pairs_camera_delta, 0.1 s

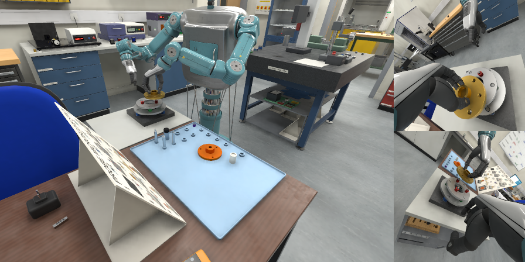R -366 -271 1160, -2 85 53, 39 50 -78, 30, tips 16 16 107, 16 78 108, 6 44 74. L -210 -200 984, -2 85 53, 100 6 -6, 30, tips 15 -26 124, 24 -72 125, 7 -71 125. Base. Camera 514, 3 -85 -53

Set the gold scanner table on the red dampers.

R: position x=+0 y=+0 z=+0 grip=+1 thumb thumb_x=+0 thumb_y=+0 thumb_z=+0 index index_x=+0 index_y=+0 index_z=+0 middle middle_x=+0 middle_y=+0 middle_z=+0 | L: position x=-16 y=-6 z=+14 rotation rx=+0.0 ry=+0.0 rz=+0.3 grip=-14 thumb thumb_x=+3 thumb_y=-27 thumb_z=-9 index index_x=-2 index_y=+14 index_z=-3 middle middle_x=+0 middle_y=+12 middle_z=-4
